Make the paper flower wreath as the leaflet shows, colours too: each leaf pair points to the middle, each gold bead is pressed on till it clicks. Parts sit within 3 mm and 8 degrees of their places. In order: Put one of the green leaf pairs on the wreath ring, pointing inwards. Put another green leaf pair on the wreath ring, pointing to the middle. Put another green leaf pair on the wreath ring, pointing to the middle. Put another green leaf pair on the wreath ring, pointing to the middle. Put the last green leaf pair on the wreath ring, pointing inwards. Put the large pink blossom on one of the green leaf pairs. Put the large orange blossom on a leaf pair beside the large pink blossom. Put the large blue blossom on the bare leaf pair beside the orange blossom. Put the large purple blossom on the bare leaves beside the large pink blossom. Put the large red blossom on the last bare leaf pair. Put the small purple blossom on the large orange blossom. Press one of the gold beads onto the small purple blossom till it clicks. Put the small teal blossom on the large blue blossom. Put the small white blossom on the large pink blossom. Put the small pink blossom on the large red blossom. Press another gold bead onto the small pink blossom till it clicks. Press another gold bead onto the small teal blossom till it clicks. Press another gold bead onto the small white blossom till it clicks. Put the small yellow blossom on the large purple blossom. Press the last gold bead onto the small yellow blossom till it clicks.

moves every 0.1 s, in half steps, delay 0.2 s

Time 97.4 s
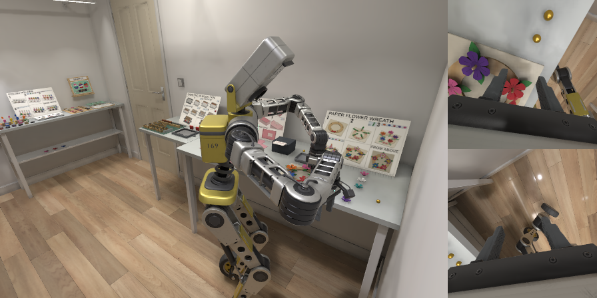C524 R582649422500600500420500440066e538590365 L604657497500600500444500417052e594580564

L560500429500492500500
L558502431500490500500
L553504435500490498500
L547508444500492498500
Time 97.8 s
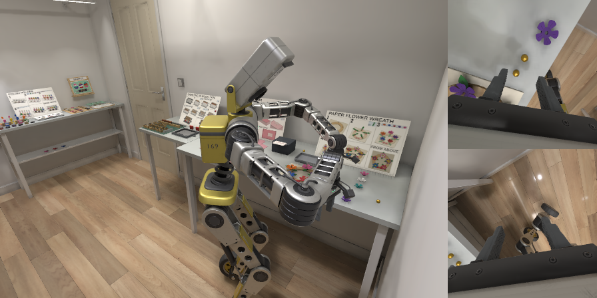C524 R582649422500600500420500440066e538591365 L617657481499600500449500414052e597582547

L535514461500494498500
L522516476498496498500
L511510489
L504504498500498500500
